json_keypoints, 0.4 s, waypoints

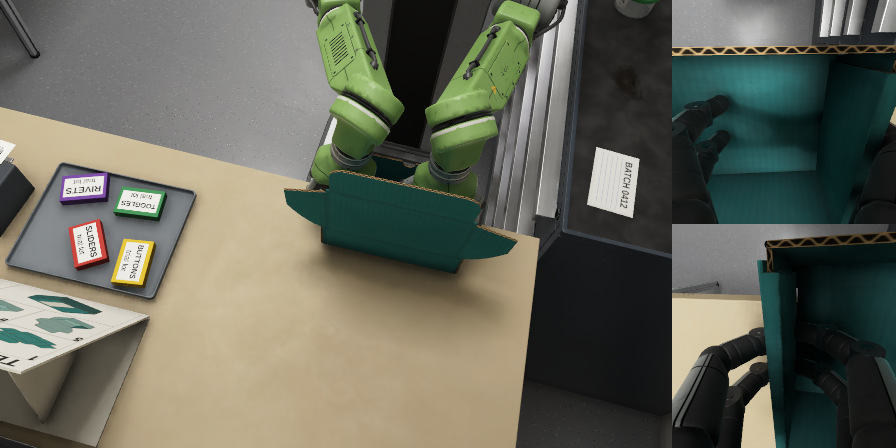R 505 -50 21, 1 -17 -99, -3 99 -17, 3, tips 18 -4 144, 18 14 142, -18 15 143, -18 -4 144. L 490 124 20, 1 5 -100, 0 100 5, 96, tips 18 56 147, 18 -56 147, -18 -61 147, -18 58 146. Base. Camera 965 71 841, -45 -11 -88, -27 96 2
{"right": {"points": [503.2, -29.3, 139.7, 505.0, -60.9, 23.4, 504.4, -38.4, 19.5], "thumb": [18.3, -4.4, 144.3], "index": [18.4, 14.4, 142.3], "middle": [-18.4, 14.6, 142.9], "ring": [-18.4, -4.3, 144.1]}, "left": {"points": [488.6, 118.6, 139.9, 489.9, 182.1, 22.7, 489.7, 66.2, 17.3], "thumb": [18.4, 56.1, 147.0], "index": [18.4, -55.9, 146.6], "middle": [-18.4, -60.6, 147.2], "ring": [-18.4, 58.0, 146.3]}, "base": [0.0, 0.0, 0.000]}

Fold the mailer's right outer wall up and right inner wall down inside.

{"right": {"points": [503.4, -26.1, 136.0, 505.0, -57.4, 19.6, 504.4, -35.7, 15.9], "thumb": [18.3, -5.7, 144.5], "index": [18.4, 15.3, 142.3], "middle": [-18.4, 15.5, 143.0], "ring": [-18.4, -5.7, 144.4]}, "left": {"points": [486.9, 114.8, 132.0, 487.2, 179.5, 16.2, 486.8, 67.0, 8.3], "thumb": [18.4, 55.1, 147.0], "index": [18.4, -53.9, 146.6], "middle": [-18.4, -59.6, 147.2], "ring": [-18.4, 56.0, 147.3]}, "base": [0.0, -0.2, 0.000]}
